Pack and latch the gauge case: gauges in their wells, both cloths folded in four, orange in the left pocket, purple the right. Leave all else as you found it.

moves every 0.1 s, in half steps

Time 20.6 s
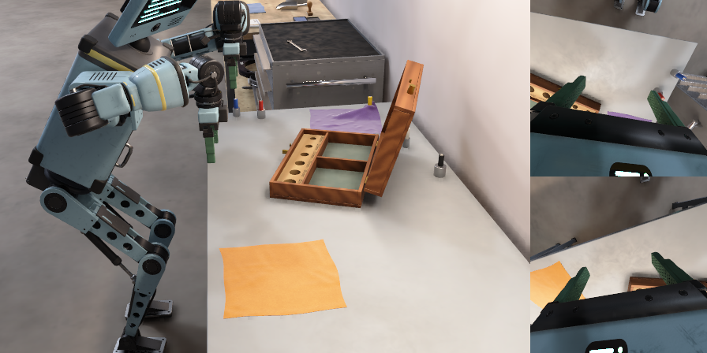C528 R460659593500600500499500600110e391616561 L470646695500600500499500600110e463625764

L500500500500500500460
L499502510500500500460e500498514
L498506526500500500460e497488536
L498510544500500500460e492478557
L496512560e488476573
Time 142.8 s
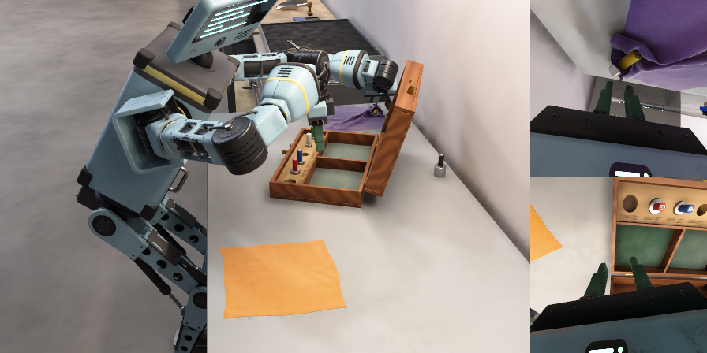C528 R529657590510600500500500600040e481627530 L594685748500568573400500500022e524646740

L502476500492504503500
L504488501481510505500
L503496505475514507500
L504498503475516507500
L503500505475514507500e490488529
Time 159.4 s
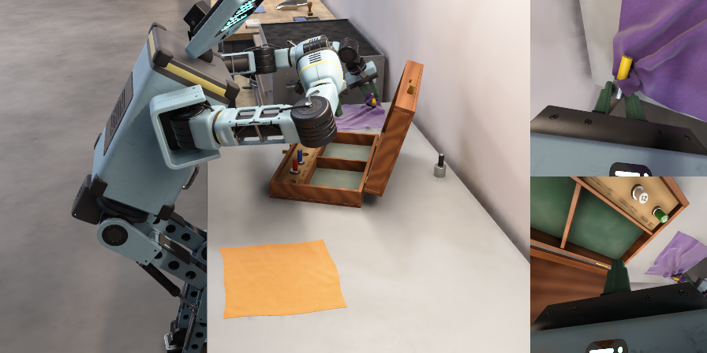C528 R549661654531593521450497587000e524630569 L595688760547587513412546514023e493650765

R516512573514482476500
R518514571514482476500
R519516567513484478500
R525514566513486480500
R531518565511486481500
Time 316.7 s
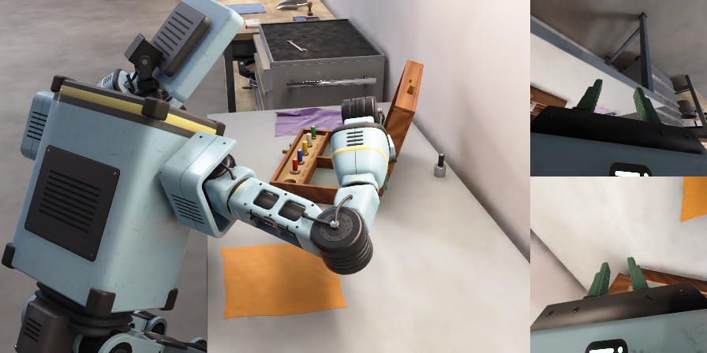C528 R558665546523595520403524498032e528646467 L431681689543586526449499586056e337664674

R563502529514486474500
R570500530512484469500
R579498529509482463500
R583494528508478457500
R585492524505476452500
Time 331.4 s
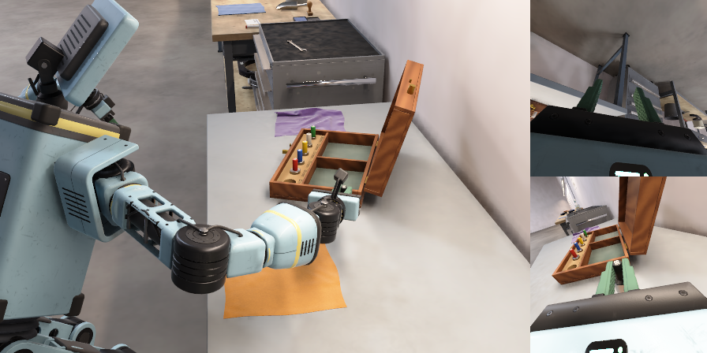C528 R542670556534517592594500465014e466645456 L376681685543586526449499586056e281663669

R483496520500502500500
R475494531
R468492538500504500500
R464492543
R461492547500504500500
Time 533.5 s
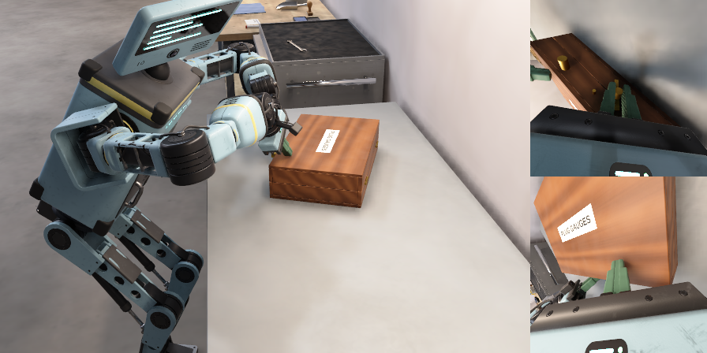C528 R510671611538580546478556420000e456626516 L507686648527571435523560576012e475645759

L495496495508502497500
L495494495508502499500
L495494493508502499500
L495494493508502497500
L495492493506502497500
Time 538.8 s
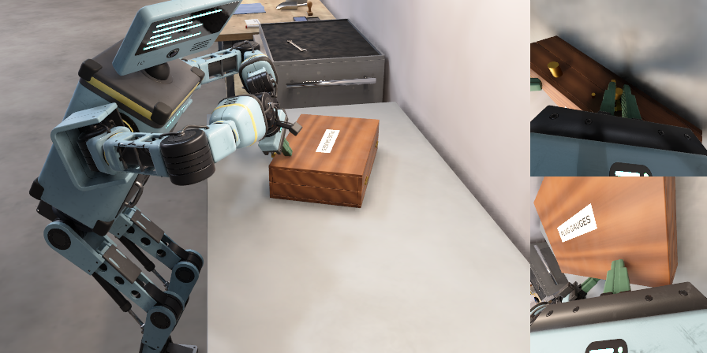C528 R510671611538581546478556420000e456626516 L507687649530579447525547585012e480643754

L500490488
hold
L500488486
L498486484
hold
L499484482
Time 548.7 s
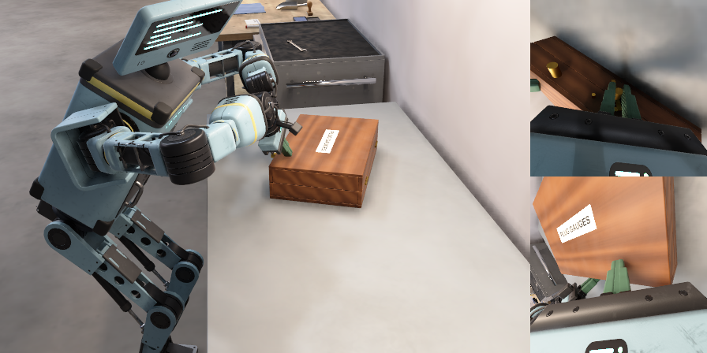C528 R510671611538581545478555420000e456625516 L507687648529581449524545586012e481642752

hold
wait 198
L499478480
L499478478
L497476477
R501548508 L497474475
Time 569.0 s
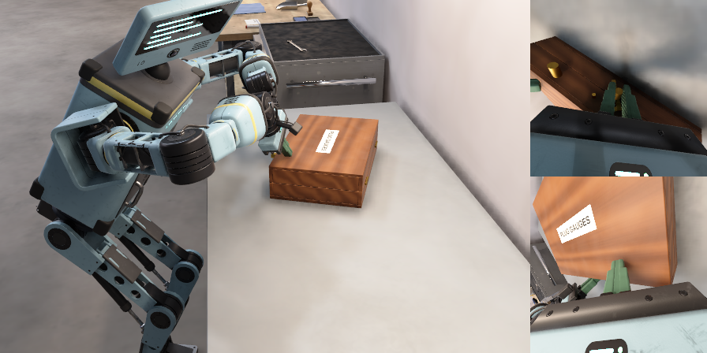C528 R510671610538581545478555419000e456625516 L507687648529581449524545586012e482642752

hold
L498472473
hold
L498470473
hold
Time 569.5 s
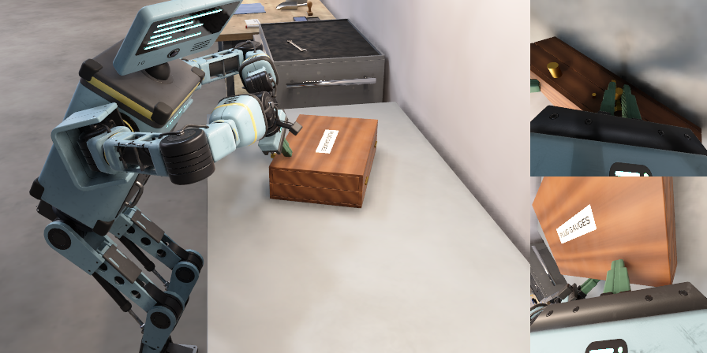C528 R510671610537581544477554419000e456625516 L506687648529581450523545586012e482642751

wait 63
L499472476
hold
hold
hold
hold
hold
hold
hold
hold
hold
hold
hold
hold
hold
hold
hold
hold
hold
hold
hold
hold
hold
hold
hold
hold
hold
hold
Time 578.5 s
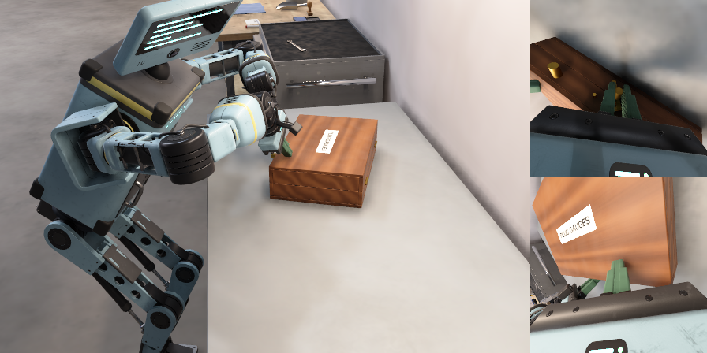C528 R510671610538581544477554419000e456625516 L506686647529581450523545586012e482642751

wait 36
L499474476
L498474473
L498474471
L496476469
hold
L498476471
hold
hold
hold
hold
hold
hold
hold
hold
hold
hold
hold
hold
hold
hold
hold
hold
hold
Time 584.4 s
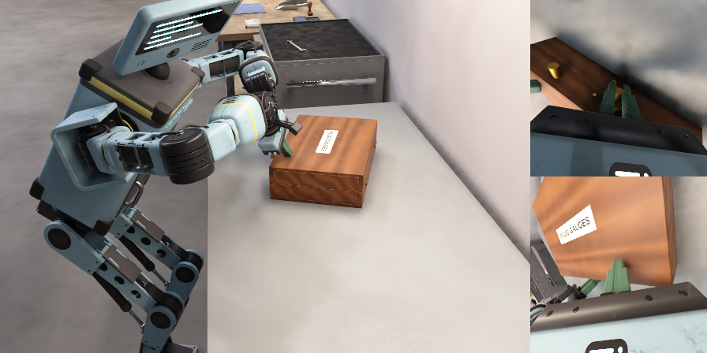C528 R510671610538582544477554419000e456625516 L506686647529581450523545586012e483642751

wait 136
L498476473
L498476471
hold
hold
hold
hold
hold
hold
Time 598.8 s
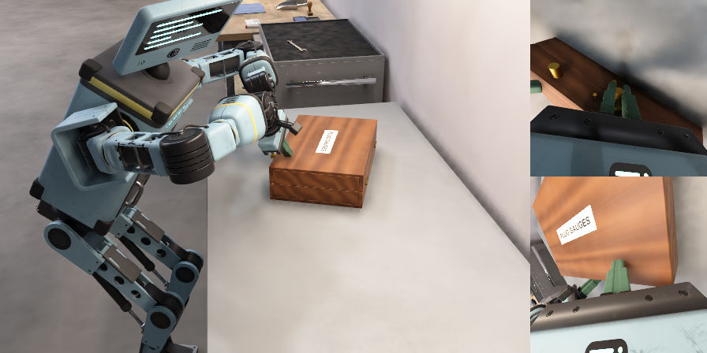C528 R510671610538582544477554419000e456625516 L506686647529581450523545586012e483642750

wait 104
L498478473
hold
hold
hold
hold
hold
hold
hold
hold
hold
hold
hold
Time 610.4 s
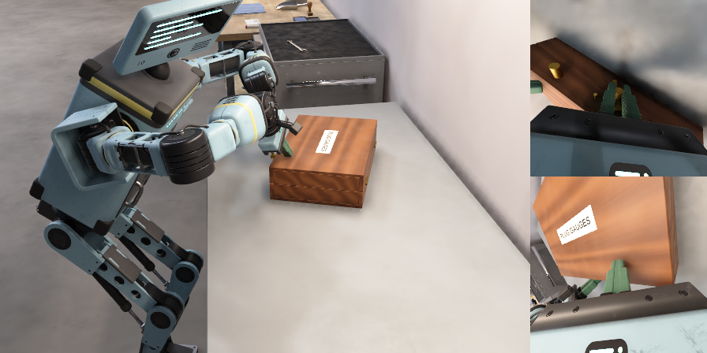C528 R510671610538581544477554419000e456625516 L506686646529581450523545586012e483642750

hold
hold
hold
hold
hold
hold
hold
hold
hold
hold
hold
hold
L498478473
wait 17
L498478473
L498478471
L496478471
hold
hold
hold
hold
hold
hold
hold
hold
hold
hold
hold
hold
hold
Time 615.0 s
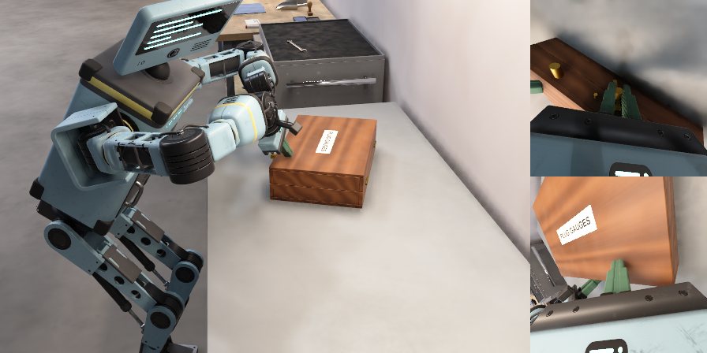C528 R510671610538582544477554419000e456625516 L506686646530581450523545586012e483642750

hold
hold
hold
hold
hold
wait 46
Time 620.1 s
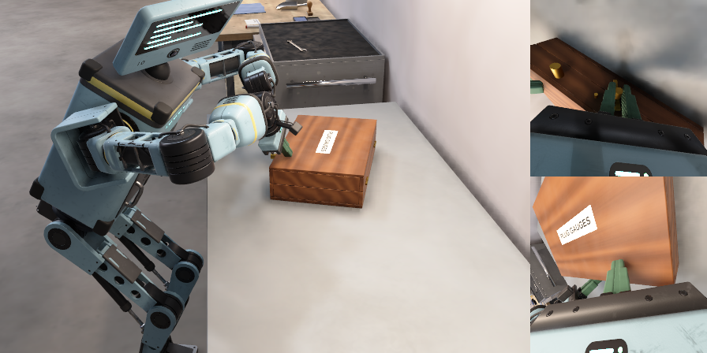C528 R510671610538582544477554419000e456625516 L506686646530581450523545586012e483642750

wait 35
L498480473
hold
hold
hold
hold
hold
hold
hold
hold
hold
hold
hold
hold
hold
hold
hold
hold
hold
hold
hold
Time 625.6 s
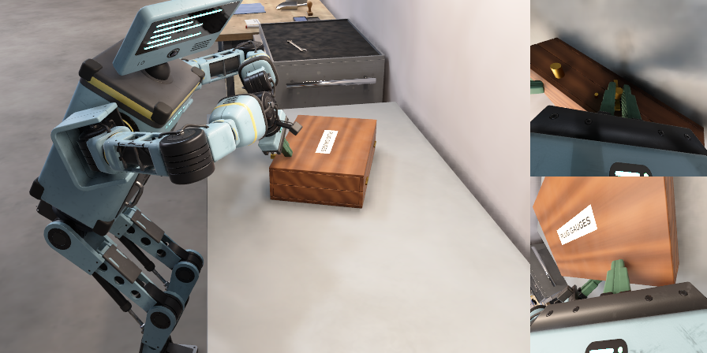C528 R510671610538581544477554419000e456625516 L506686646530581450523545586012e483642750

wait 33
L498480473
hold
L496480471
hold
hold
hold
hold
hold
hold
hold
hold
hold
hold
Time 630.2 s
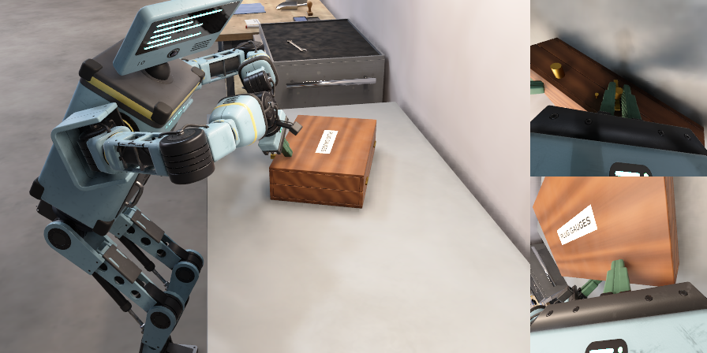C528 R510671610538582544477554419000e456625516 L505686646530581450523545586012e484642750

hold
hold
hold
hold
hold
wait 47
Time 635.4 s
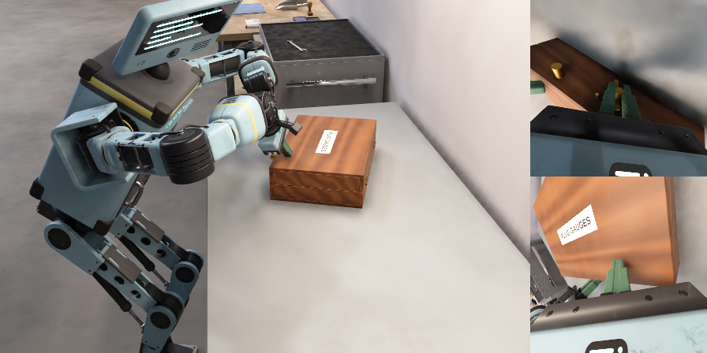C528 R510671610538581544477554419000e456625516 L505686646530581450523545586012e484642750

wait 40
L498480473
hold
L496480471
hold
hold
hold
hold
hold
hold
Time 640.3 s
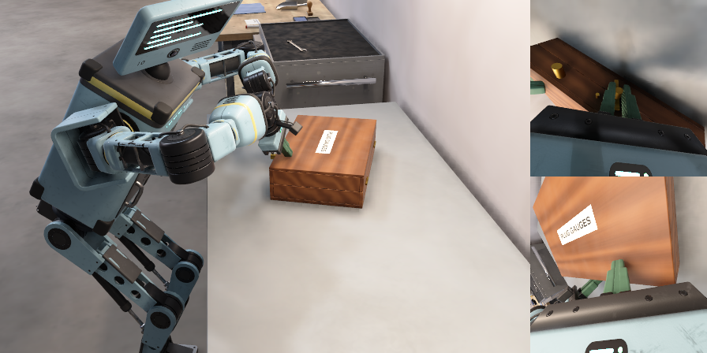C528 R510671610538582544477554419000e456625516 L505685645530581450523545586012e484642749

hold
hold
hold
hold
hold
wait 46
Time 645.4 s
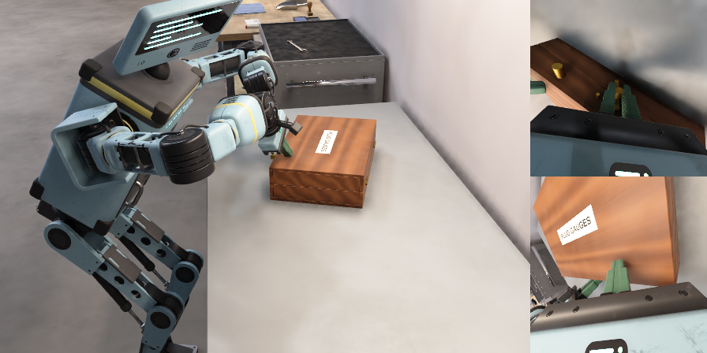C528 R510671610538581544477554419000e456625516 L505685645530581450523545586012e484642749

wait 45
L496480473
hold
L496480471
hold
L494480471
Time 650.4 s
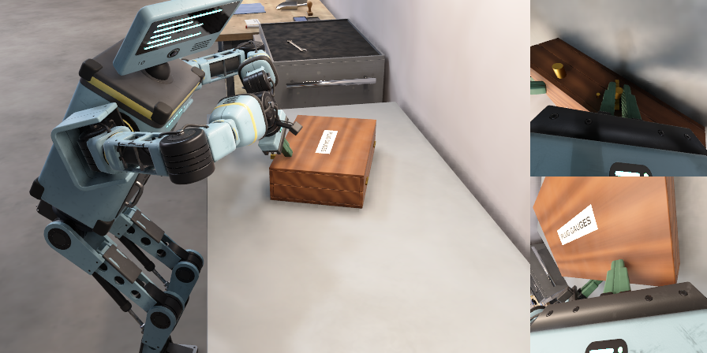C528 R510671610538581544477554419000e456625516 L505685645530581450523545586012e484641749

hold
hold
L496480471
hold
hold
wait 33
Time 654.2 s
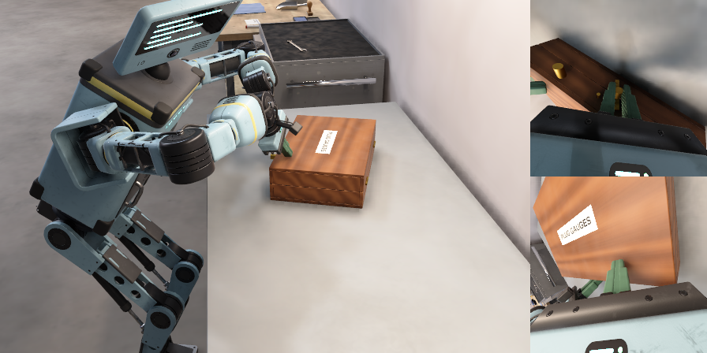C528 R510671610538582544477554419000e456625516 L505685645530581450523545586012e484641749

hold
hold
hold
hold
hold
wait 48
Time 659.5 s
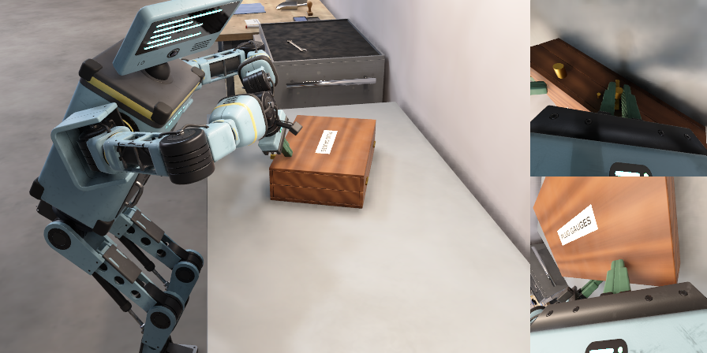C528 R510671610538581544477554419000e456625516 L505685645530581450523545586012e484641749

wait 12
L496482473
L496482471
L494484469
Le505490491
hold
hold
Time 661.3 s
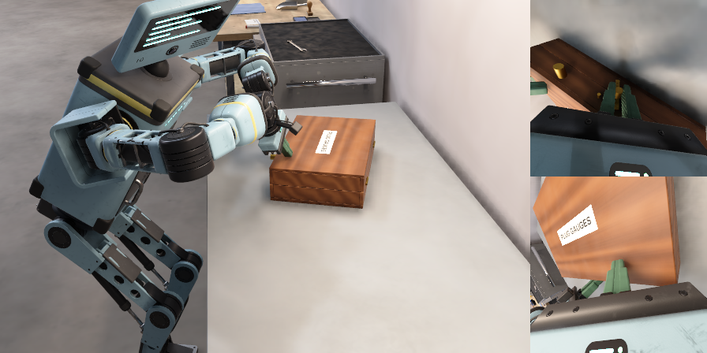C528 R510671610538582544477554419000e456624516 L505685644530581450523545587012e485640748

hold
hold
hold
hold
hold
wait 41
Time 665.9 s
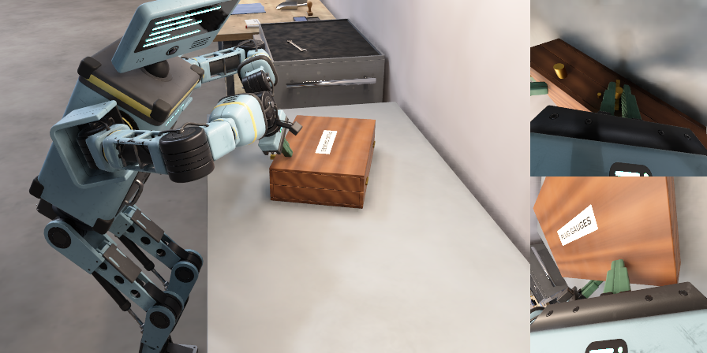C528 R510671610538582544477554419000e456624516 L505685644530581450523545586012e485640748

hold
hold
hold
hold
hold
hold
hold
hold
hold
hold
hold
hold
hold
hold
hold
hold
hold
hold
hold
L496484473
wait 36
L496484473
L496484471
L494484471
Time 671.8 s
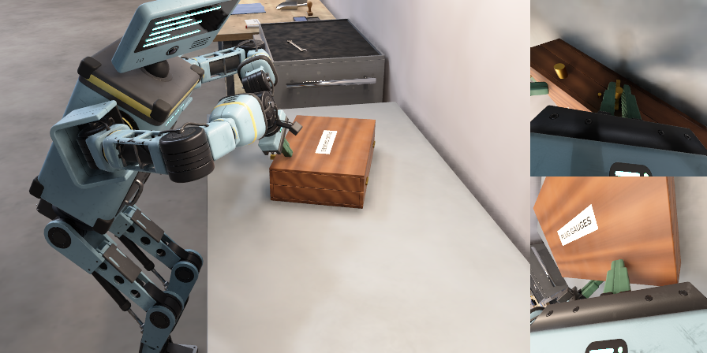C528 R510671610538582544477554419000e456624516 L505685644530581450523545586012e485640748

L494482469
hold
hold
hold
hold
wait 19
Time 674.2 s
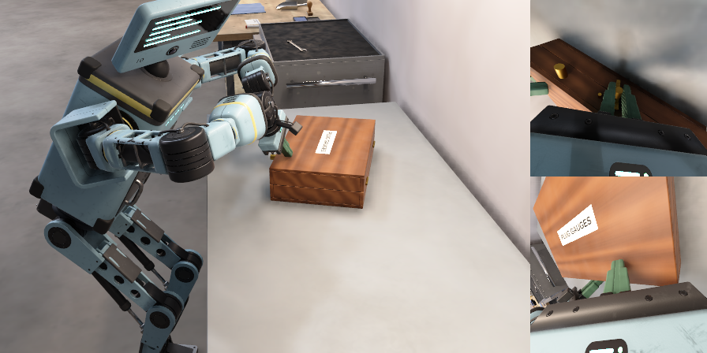C528 R510671610538582544477554419000e456624516 L505685644530581450523544587012e485640748

hold
hold
hold
hold
hold
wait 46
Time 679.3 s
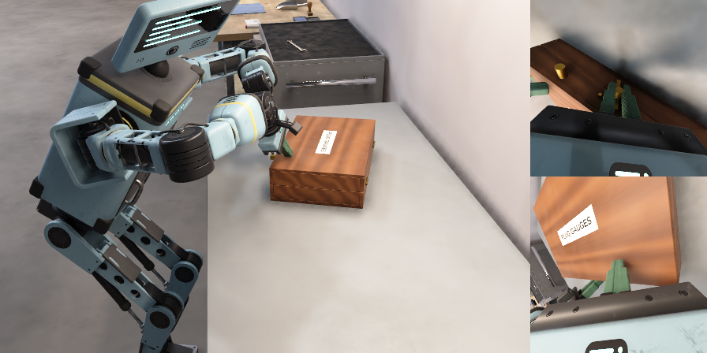C528 R510671610538582544477554419000e456624516 L505685644530581450523545587012e485640748

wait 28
R500548514
R500546516
R502546516
hold
hold
hold
L496484471492508497500
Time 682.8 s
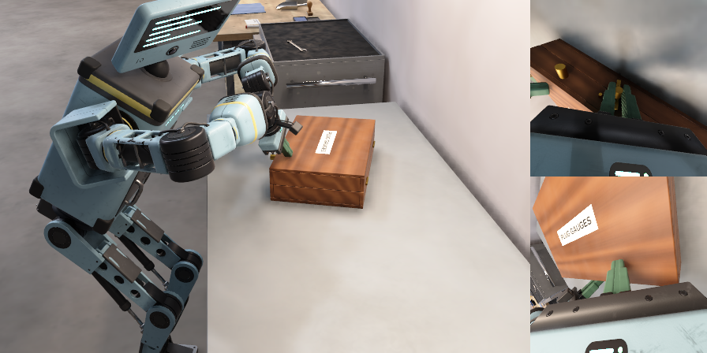C528 R510671610538582543477554419000e456624517 L505685644530581450523544587012e485640748

hold
L496484471494508497500
L496484471494508497500
L496484471494508497500
hold
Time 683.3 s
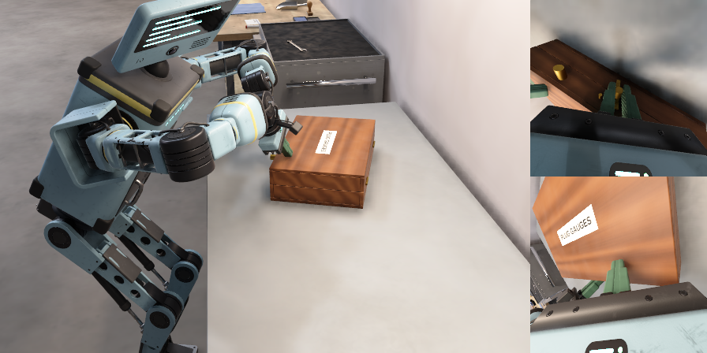C528 R510671610538582543477553419000e456624517 L505685644531583453523541588012e486639746

hold
hold
hold
hold
hold
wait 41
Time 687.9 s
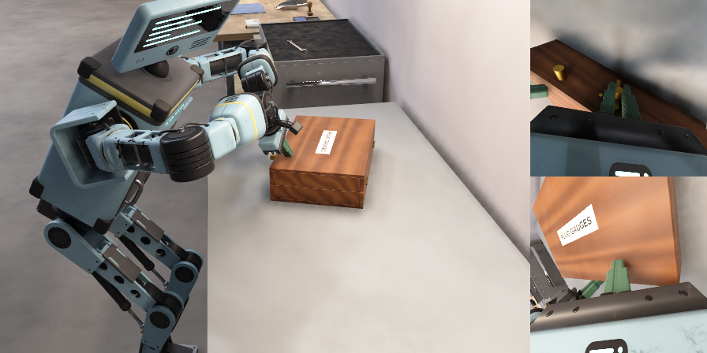C528 R510671610538582543477554419000e456624517 L505685644531583453523541588012e486639746

hold
hold
hold
hold
hold
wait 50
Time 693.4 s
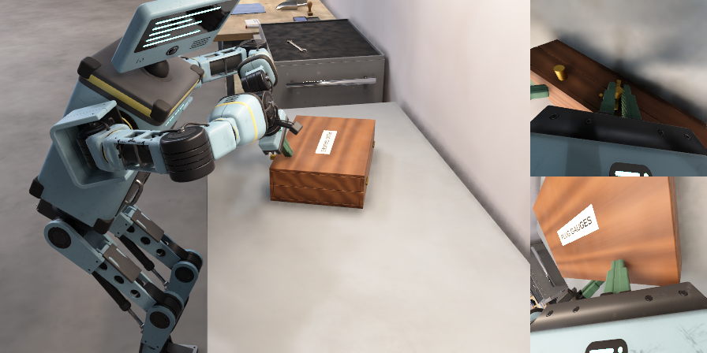C528 R510671610538582543477554419000e456624517 L504685643531583453523541588012e486639746

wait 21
R500546516
hold
hold
R500544516
hold
hold
L496486471492508497500
hold
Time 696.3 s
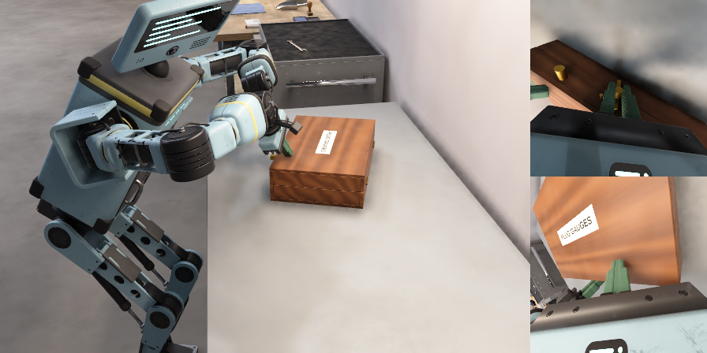C528 R510671610538582543477554419000e456624517 L504685643531583453523541588012e487639746

L496486471495508495500
L496486471495508495500
hold
hold
hold
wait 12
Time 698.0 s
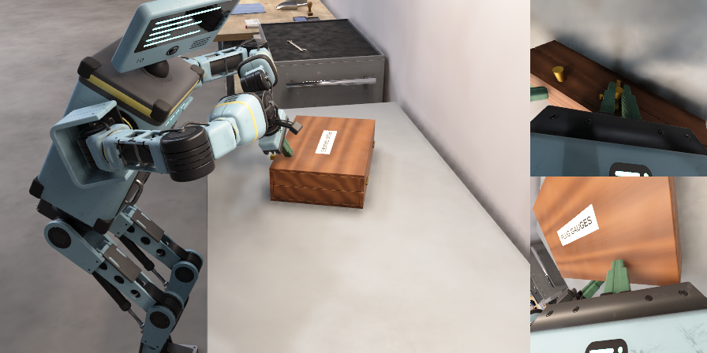C528 R510671610538582543477553419000e456624517 L504685643532584455524539589012e487638745

hold
hold
hold
hold
hold
hold
hold
hold
hold
hold
hold
hold
hold
hold
hold
hold
hold
hold
hold
hold
hold
hold
hold
hold
hold
hold
hold
L496486471
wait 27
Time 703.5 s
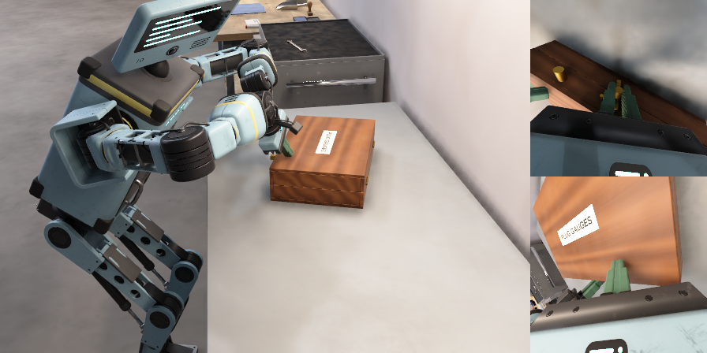C528 R510671610538582543477554419000e456624517 L504685643532584455524539589012e487638744

hold
hold
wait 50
R500544516
R502546516
hold
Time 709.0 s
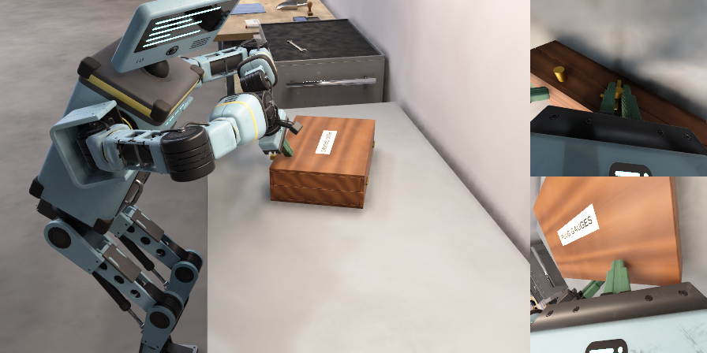C528 R510671610538582543477554419000e456624517 L504685643532584455524539589012e488638744

hold
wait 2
R501544518 L498486471492508497500
L498486471494508497500
L498486469496508497500
L496486469496508497500
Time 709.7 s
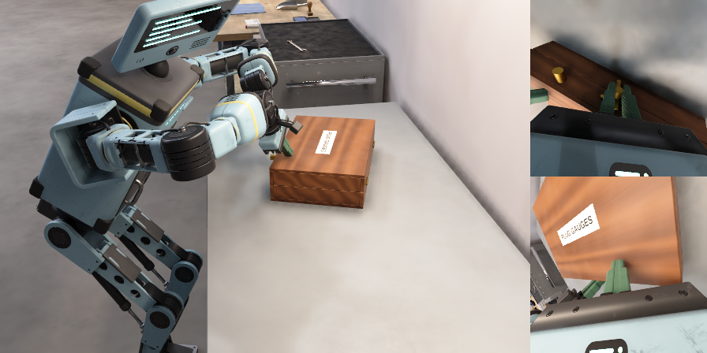C528 R510671610538582543477553419000e456624517 L504685643532585458524536590012e488638743

R500546516
L496484469490508497500
hold
hold
hold
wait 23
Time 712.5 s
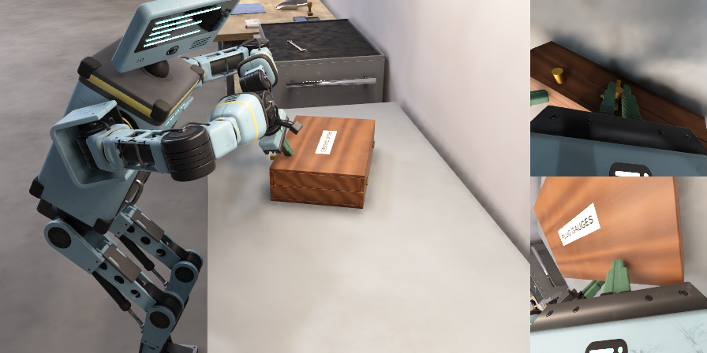C528 R511671611538582543477554419000e456624517 L504685643532585459524535591012e489637742

hold
hold
hold
hold
hold
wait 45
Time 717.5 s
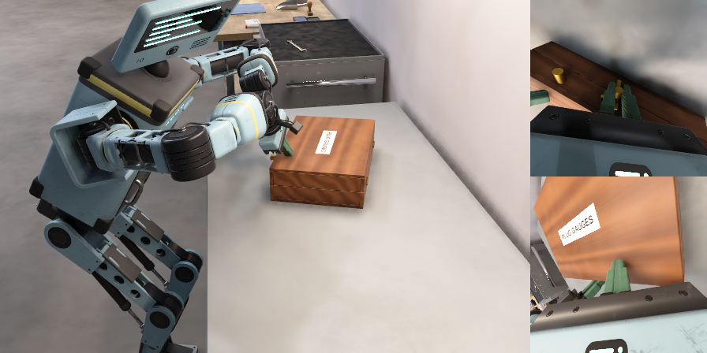C528 R511671611538582544477554419000e456624517 L504684643532585459524535591012e489637742

hold
hold
hold
hold
hold
hold
hold
hold
hold
L498486471
hold
hold
hold
hold
hold
hold
hold
hold
hold
hold
hold
hold
hold
hold
L498486471
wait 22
R500544514
R500546516
hold
hold
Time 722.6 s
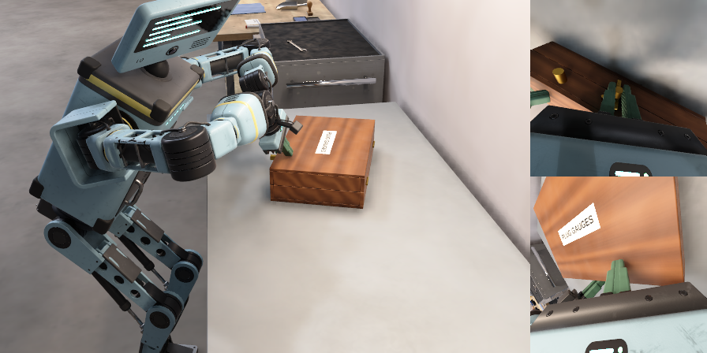C528 R511671611538582543477554419000e456624517 L504684643532585458524535591012e489637742

hold
L498486471492508497500
L498486471494508497500
L498488469495508495500
L496488469495508495500
hold
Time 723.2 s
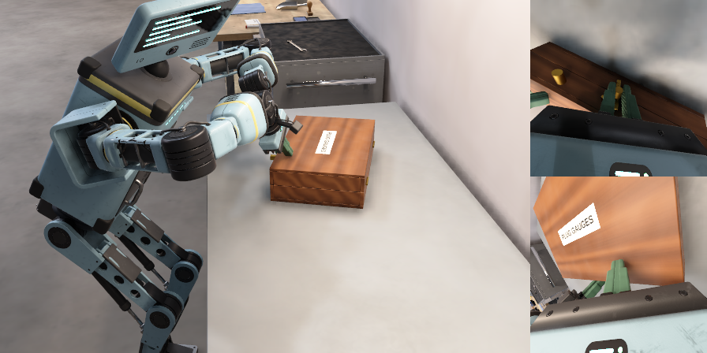C528 R511671611538582543477553419000e457624517 L504684643533586461524532592012e490637741

hold
hold
hold
hold
hold
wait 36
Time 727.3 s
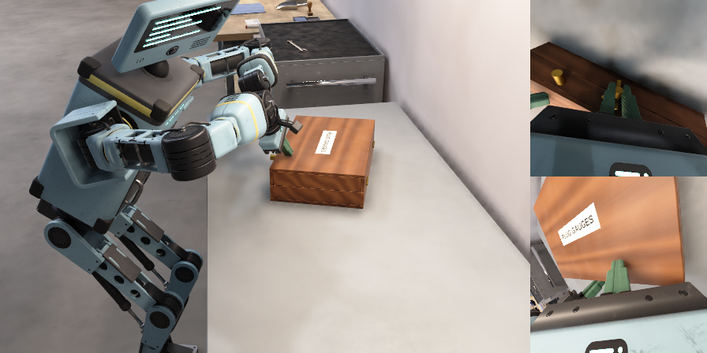C528 R511671611538582543477554419000e457624517 L504684643534586461524532592012e490637740

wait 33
L498488471
hold
hold
hold
hold
hold
hold
hold
hold
hold
hold
hold
hold
hold
hold
hold
hold
hold
hold
hold
hold
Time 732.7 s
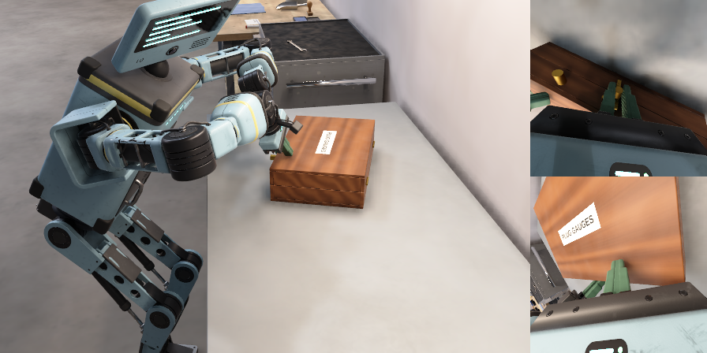C528 R511671611538582543477554419000e457624517 L504684642534586461524532592012e490637740

hold
hold
L498488471
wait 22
R500546514
hold
R502546516
hold
R501544518
hold
hold
L498488471492508497500
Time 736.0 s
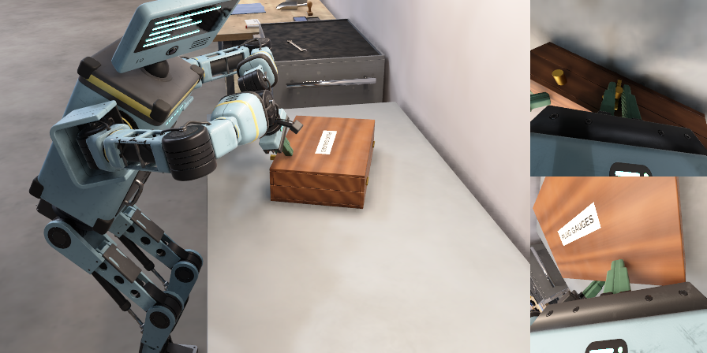C528 R511671611538582543477553419000e457624518 L504684642534586461524532592012e490637740

L498488469494508497500
L496488469496508497500
L496488469496510497500
hold
hold
